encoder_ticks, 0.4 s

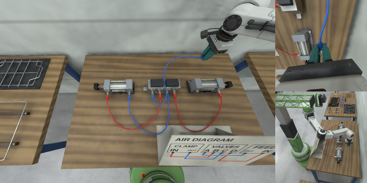R joints 58 88 -106 97 86 -74 122, 867 -169 1036, 0 0 -100, 99 15 0, 14. Torso joints 571. Base. Head 0 69. Camera 498 195 1466, 36 0 -93, 0 -100 0
2706,3052,844,3154,3024,1200,3434,14,571,0,0,2048,2048,2831

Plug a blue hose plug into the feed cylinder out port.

2744,3114,896,3284,3068,1160,3367,0,576,0,0,2048,2048,2831
